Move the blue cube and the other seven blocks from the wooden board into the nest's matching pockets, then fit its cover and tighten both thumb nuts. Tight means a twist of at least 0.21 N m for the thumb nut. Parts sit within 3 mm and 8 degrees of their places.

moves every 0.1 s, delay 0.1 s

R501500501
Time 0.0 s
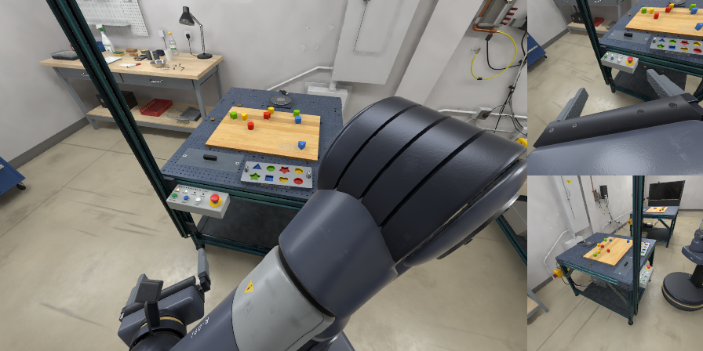C546 R453609291472544585592485537110e524530274 E474545

E510499
E535497
E565495
E587494
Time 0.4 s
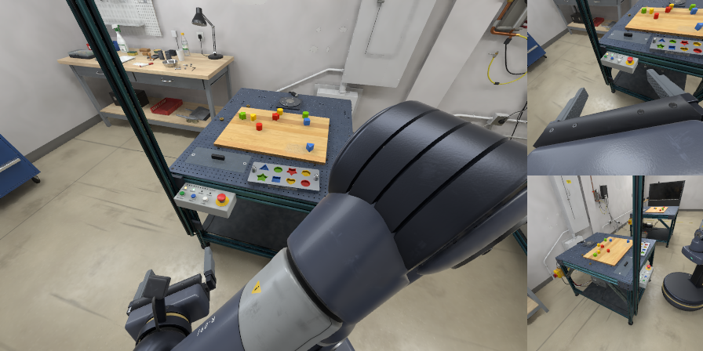C545 R458610294479544587594485530110e528530272 E478545

E588494
E568495
hold
hold
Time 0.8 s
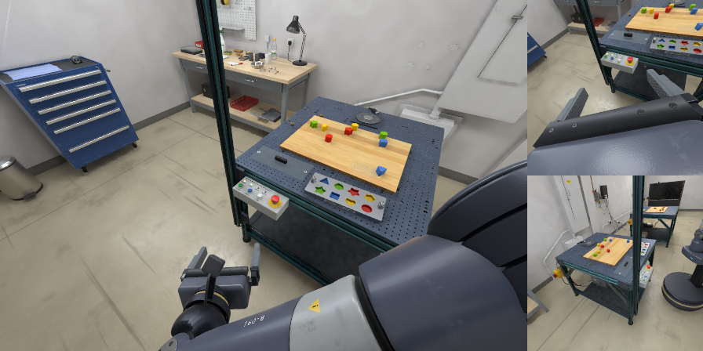C544 R483610304510544589599485496110e541531259 E498543

hold
hold
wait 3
R500501502499503503460
R499503503498506506460
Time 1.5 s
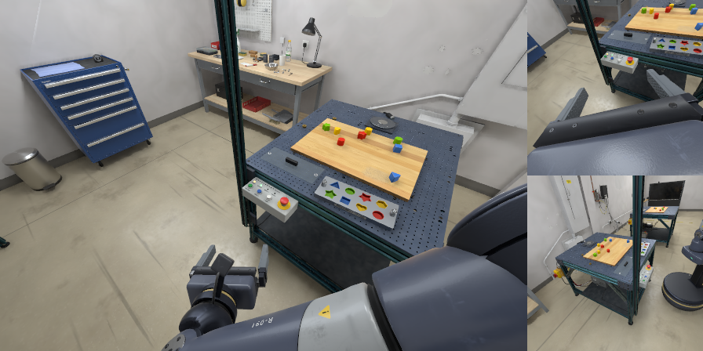C544 R486610304513544589599485493110e542531258 E500543

R499505505498508508460
R499506506498510510464
R498507507497512512500
R498508508497513513500
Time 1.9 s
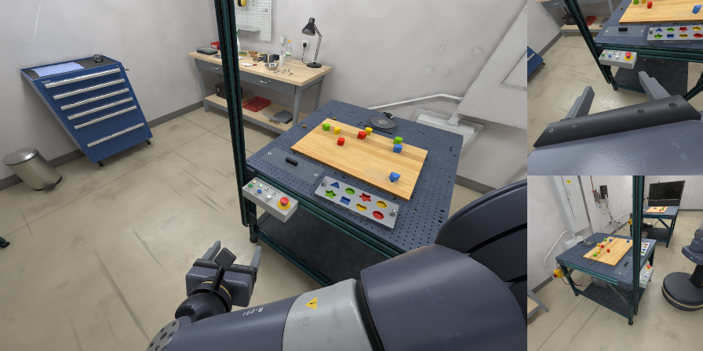C544 R485612306518549586598496481080e539530257 E500543

R498508509498513513500
R498508509498514513500
R498508509498514513500
R499508509498514513500
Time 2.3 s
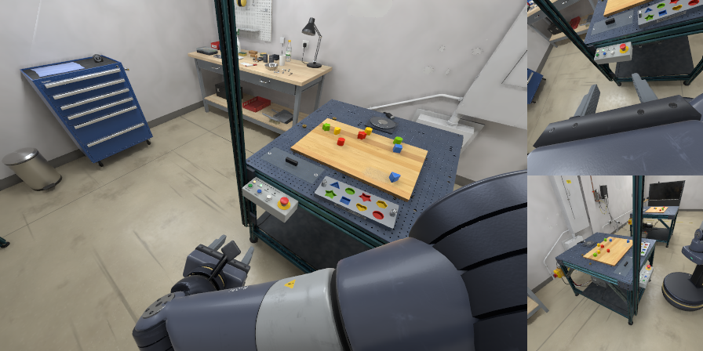C544 R484616310525556579591514462062e535530257 E500543

R498508510499514513500
R498507510499514513500
R498507510499514513500
R499507511499515512500
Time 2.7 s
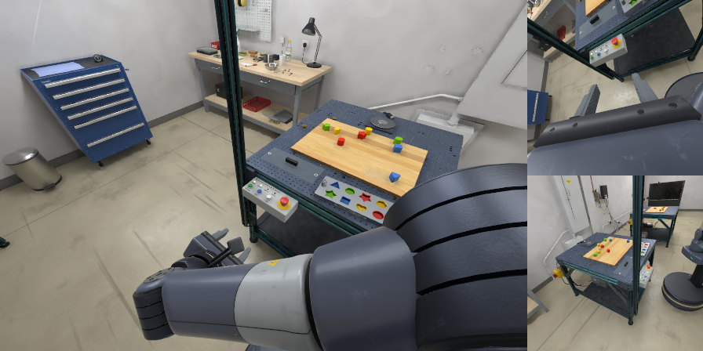C544 R483620314529563572576530443062e530531259 E500543

R499507511500515512500
R498507511500515512500
R499507511500514512500
R499507512501514512500
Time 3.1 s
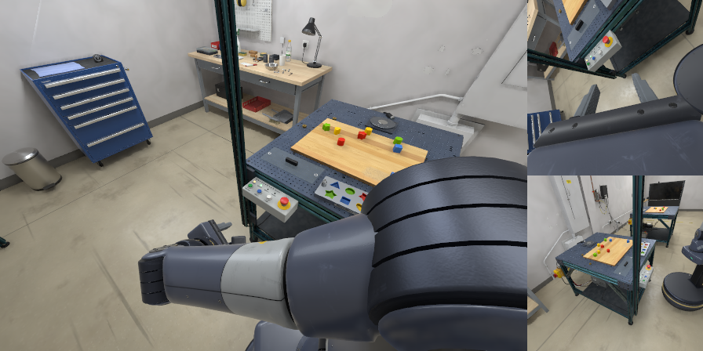C544 R482623319533569564554542427062e526531261 E500543

R499507513501515512500
R499507513500515511500
R500507513501516511500
R500506514501516511500
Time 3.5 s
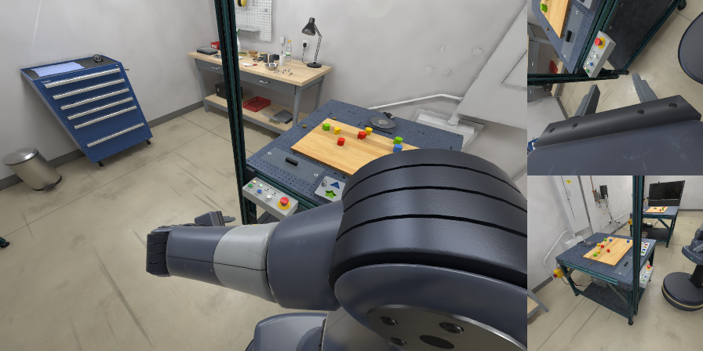C544 R481626324534575557529550418062e522532264 E500543

R500506514501515511500
R501506514502515511500
R501506514502516511500
R501505515502516510500
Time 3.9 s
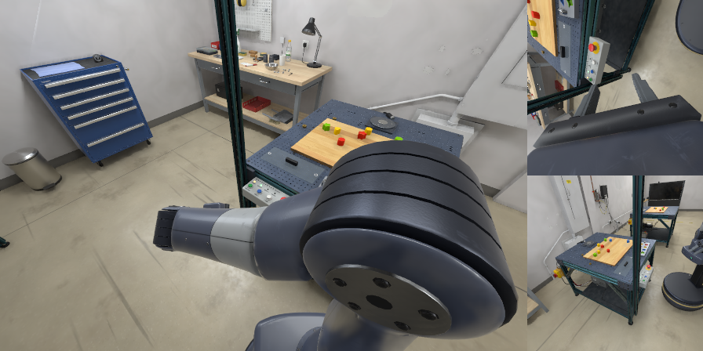C544 R481629330534579551500554416062e519533267 E500543

R502506515502516510500
R502506516502515511500
R502505516502515510500
R502505516502516510500
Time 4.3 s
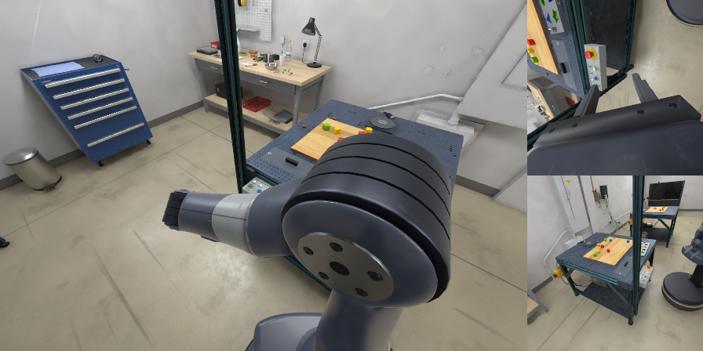C544 R481632337533583545471554421062e517534271 E500543

R503506516502516510500
R504505517503516510500
R504505517503517510500
R504505517502516509500
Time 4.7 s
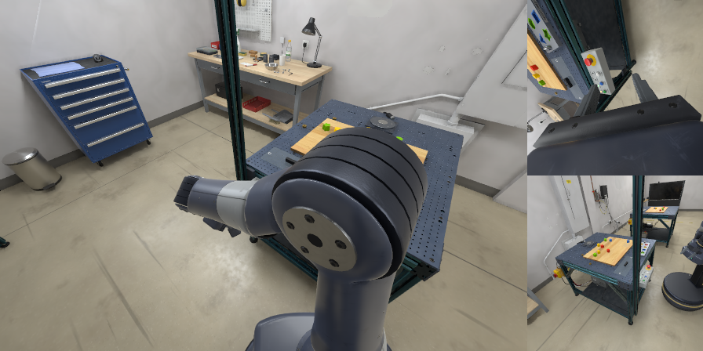C544 R482634344531586540445550433062e516535276 E500543

R505504518503516509500
R506505518503516510500
R506504518503516510500
R507504518503517509500
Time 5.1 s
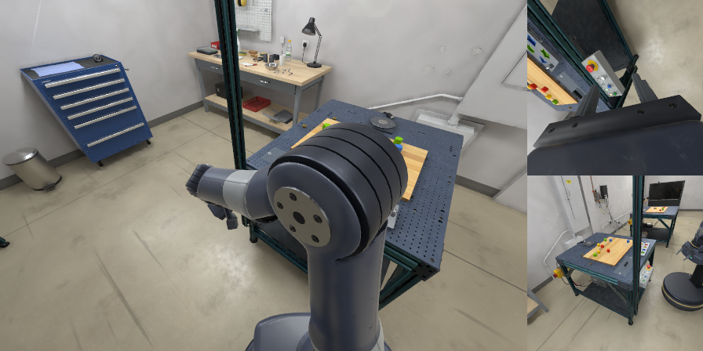C544 R484637352527589536424543452062e515536281 E500543

R508505518503517509500
R508505519503517509500
R508504519503517509500
R509503519503516509500
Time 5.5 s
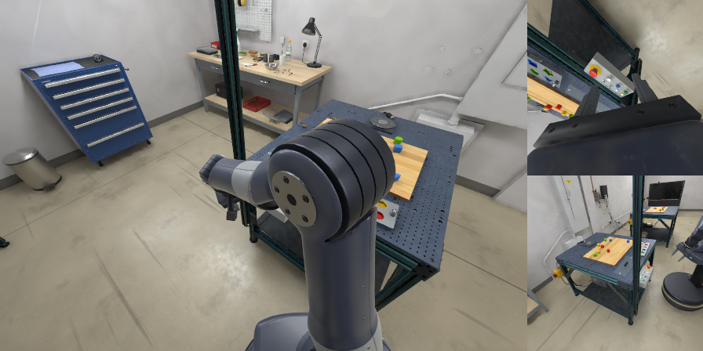C544 R487639360524591533409533475062e515538286 E500543

R510503519503516509500
R511504519503517508500
R511504519503517508500
R512503520503517509500
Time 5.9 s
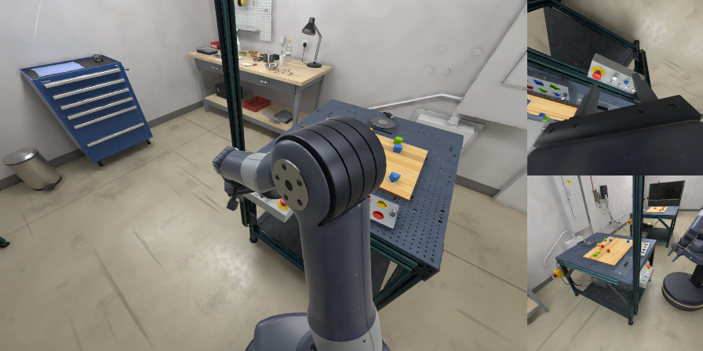C544 R490641368520593531402521501062e516540291 E500543

R513503519503517509500
R512503518504515507500
R508502511503509504500
R504500503501503502500
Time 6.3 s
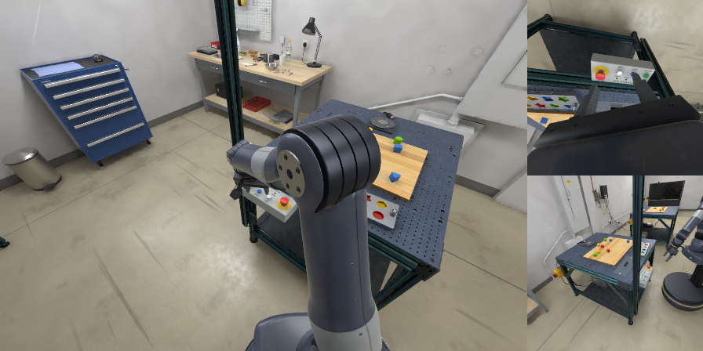C544 R495643377516594531404508526062e517542296 E500543

hold
hold
hold
hold
R501499498
